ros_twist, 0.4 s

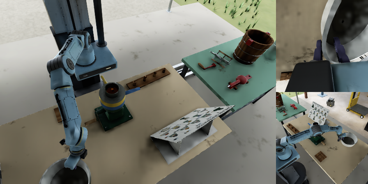R 741 -277 83, 22 -23 -95, 66 -68 32, 28. Base. Camera 1032 -191 973, -48 36 -80, 50 86 9

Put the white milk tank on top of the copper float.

twist: {linear: {x: 0.001, y: -0.002, z: 0.000}, angular: {x: 0.00, y: 0.00, z: 0.00}}
gripper: {position: 0.000}
cmd_vel: {linear: {x: 0.000, y: 0.000}, angular: {z: 0.000}}
